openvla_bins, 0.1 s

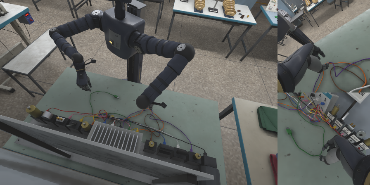R -357 -32 970, 12 55 82, 7 82 -56, 10, tips 15 29 124, 16 64 125, 6 44 75, -10 40 66, -21 39 59. L 87 86 870, 11 60 79, -27 78 -56, 14, tips 15 -26 124, 16 -68 125, 7 -43 74, -10 -40 66, -22 -39 60. Base. Camera 862, 5 -57 -82

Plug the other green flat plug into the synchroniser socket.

128 128 128 128 128 128 25 128 128 128 128 128 128 128 128 128 128 128 128 128 128 128 128 128 128 128 128 128 38 128 128 128 128 128 128 128 128 128 128 128 128 128 128 128 128 128 128
